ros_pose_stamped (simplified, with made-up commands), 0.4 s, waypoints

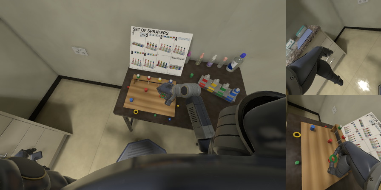R 401 -211 91, 1 1 -100, 89 45 1, 13, tips 18 26 107, 17 65 108, 6 45 63, -10 43 56, -22 41 51. L 179 430 164, 0 0 -100, -77 -64 0, 96, tips 15 12 123, 21 -106 124, 4 -106 125, -13 -107 122, -28 -104 102. Base. Camera 94 -14 743, 46 -10 -88, -21 -98 0
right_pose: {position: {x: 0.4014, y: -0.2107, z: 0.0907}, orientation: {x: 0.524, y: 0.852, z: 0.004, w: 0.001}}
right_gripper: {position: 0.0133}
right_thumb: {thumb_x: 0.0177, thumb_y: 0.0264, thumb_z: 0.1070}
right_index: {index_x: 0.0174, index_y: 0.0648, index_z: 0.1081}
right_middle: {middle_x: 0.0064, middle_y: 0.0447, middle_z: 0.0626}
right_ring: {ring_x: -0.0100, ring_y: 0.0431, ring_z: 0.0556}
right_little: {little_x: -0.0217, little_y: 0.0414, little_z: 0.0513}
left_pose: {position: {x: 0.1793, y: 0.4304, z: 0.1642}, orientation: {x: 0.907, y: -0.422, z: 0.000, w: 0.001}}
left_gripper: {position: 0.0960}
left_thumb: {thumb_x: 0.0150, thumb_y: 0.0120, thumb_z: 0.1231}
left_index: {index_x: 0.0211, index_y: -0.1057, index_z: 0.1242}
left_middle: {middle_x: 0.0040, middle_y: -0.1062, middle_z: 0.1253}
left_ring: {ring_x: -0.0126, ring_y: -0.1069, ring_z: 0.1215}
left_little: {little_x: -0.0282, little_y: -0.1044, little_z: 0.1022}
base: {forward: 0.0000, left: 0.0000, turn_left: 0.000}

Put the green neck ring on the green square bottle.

right_pose: {position: {x: 0.3962, y: -0.3558, z: 0.1042}, orientation: {x: 0.633, y: 0.774, z: 0.001, w: 0.006}}
right_gripper: {position: 0.0000}
right_thumb: {thumb_x: 0.0175, thumb_y: 0.0314, thumb_z: 0.1040}
right_index: {index_x: 0.0188, index_y: 0.0565, index_z: 0.1046}
right_middle: {middle_x: 0.0064, middle_y: 0.0448, middle_z: 0.0625}
right_ring: {ring_x: -0.0101, ring_y: 0.0434, ring_z: 0.0554}
right_little: {little_x: -0.0213, little_y: 0.0413, little_z: 0.0514}
left_pose: {position: {x: 0.1794, y: 0.4305, z: 0.1642}, orientation: {x: 0.907, y: -0.422, z: 0.000, w: 0.001}}
base: {forward: 0.0001, left: -0.0001, turn_left: 0.000}
